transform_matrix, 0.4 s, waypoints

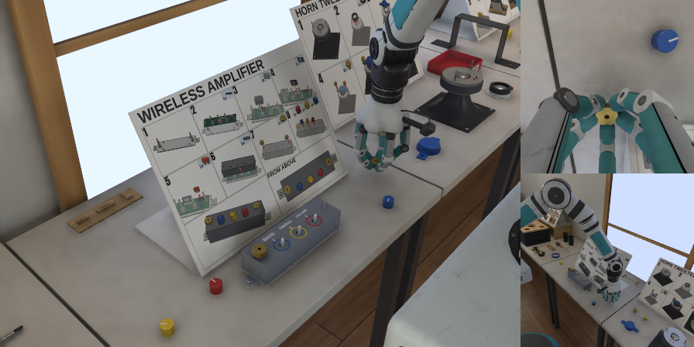R 498 -328 844, 0 0 -100, 82 58 0, 19, tips 0 -17 146, 16 -5 146, 10 14 146, -10 15 146, -17 -6 147. Base. Camera 14 549 1505, 55 -60 -58, -73 -68 0
matrix: -0.575 0.818 0.004 0.498 0.818 0.575 -0.002 -0.328 -0.004 0.002 -1.000 0.844; gripper: 0.019; thumb: 0.000 -0.017 0.146; index: 0.016 -0.005 0.146; middle: 0.010 0.014 0.146; ring: -0.010 0.015 0.146; little: -0.017 -0.006 0.147
base: 0.000 0.000 0.000

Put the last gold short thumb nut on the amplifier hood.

matrix: -0.575 0.818 0.003 0.498 0.818 0.575 -0.001 -0.328 -0.003 0.002 -1.000 0.852; gripper: 0.004; thumb: 0.000 -0.005 0.140; index: -0.001 0.000 0.136; middle: 0.000 -0.001 0.136; ring: 0.000 0.000 0.136; little: 0.000 0.002 0.136
